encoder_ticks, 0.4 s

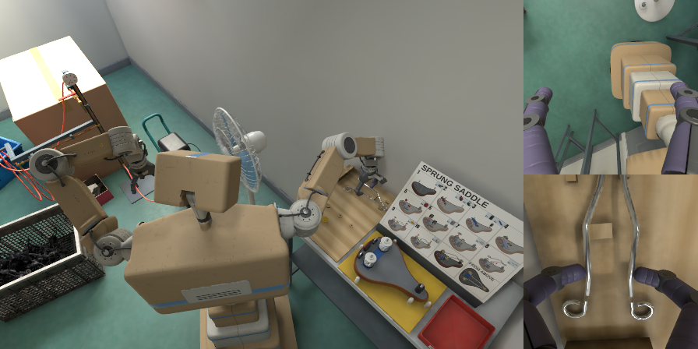R joints 103 32 132 61 44 36 50, 331 -646 30, -11 -6 -99, -45 89 0, 48, tips 0 -34 131, 0 31 131. L joints 134 34 -104 117 -84 36 -100, 331 238 264, 0 0 -100, 0 -100 0, 126, tips 0 75 146, 0 -74 147. Torso joints 497. Base. Camera -448 -146 1203, 63 -3 -77, -13 -99 -7
3224,2411,3545,2743,2551,2458,2612,48,0,-34,131,0,31,131,3573,2435,859,3379,1097,2454,915,126,0,75,146,0,-74,147,497,0,0,2048

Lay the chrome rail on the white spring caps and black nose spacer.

3224,2411,3545,2742,2551,2459,2612,29,0,-25,131,0,15,125,3573,2435,859,3379,1097,2454,915,126,0,75,146,0,-74,147,497,0,0,2048
